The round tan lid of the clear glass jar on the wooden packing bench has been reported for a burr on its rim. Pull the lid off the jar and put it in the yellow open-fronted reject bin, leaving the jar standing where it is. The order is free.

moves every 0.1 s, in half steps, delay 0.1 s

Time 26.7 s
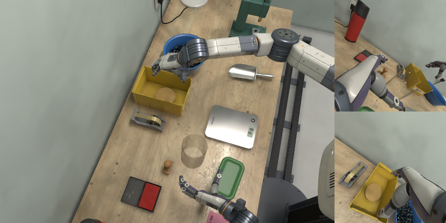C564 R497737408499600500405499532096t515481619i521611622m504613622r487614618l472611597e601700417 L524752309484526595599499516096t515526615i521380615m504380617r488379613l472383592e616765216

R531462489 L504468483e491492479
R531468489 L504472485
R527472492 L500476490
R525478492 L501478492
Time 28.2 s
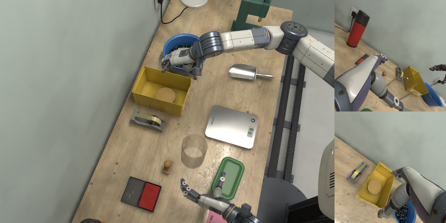C564 R506728405500600500405500532096t515481619i521611622m504613622r487614618l472611597e607697422 L525743305484526595599499516096t515526615i521380615m504380617r488379613l472383592e614763212

done
